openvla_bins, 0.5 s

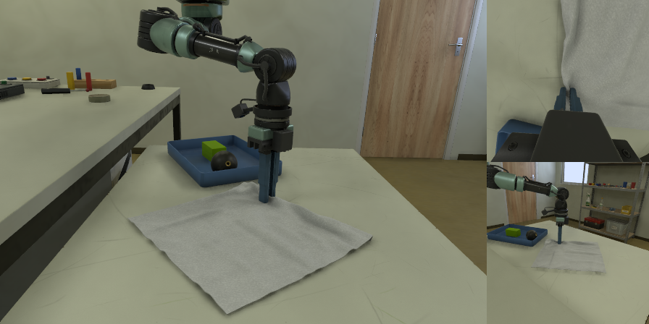R 46 64 710, -4 95 31, -76 18 -63, 7. Camera 1019, 2 -95 -32

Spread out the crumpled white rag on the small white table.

163 118 152 129 157 135 18
